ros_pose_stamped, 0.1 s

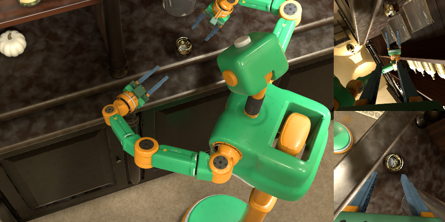R 353 -369 142, 37 17 -91, 92 -18 34, 55. L 389 -89 223, -30 -95 -7, 88 -31 37, 34. Camera -11 789 1744, 19 -44 -88, -91 -42 2
right_pose: {position: {x: 0.3526, y: -0.3693, z: 0.1422}, orientation: {x: 0.741, y: 0.638, z: 0.198, w: 0.058}}
right_gripper: {position: 0.0554}
left_pose: {position: {x: 0.3891, y: -0.0885, z: 0.2232}, orientation: {x: 0.661, y: 0.311, z: -0.464, w: 0.500}}
left_gripper: {position: 0.0342}

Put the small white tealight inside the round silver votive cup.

finished: true
